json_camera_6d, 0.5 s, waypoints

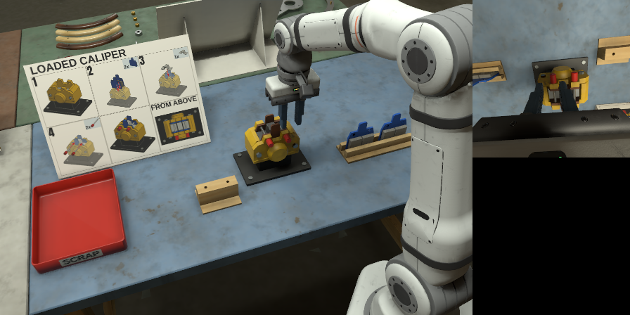R 128 -87 1030, 4 71 70, -95 24 -18, 26. Base. Camera 1661, -4 -71 -70
{"arm": {"position": [0.128, -0.087, 1.030], "rotation": [0.297, 0.659, -0.691, -0.954, 0.238, -0.182], "gripper": 0.026}, "base": [0.000, 0.000, 0.000]}

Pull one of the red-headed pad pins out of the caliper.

{"arm": {"position": [0.127, -0.048, 1.067], "rotation": [0.307, 0.658, -0.688, -0.951, 0.245, -0.190], "gripper": 0.026}, "base": [0.000, 0.000, 0.000]}
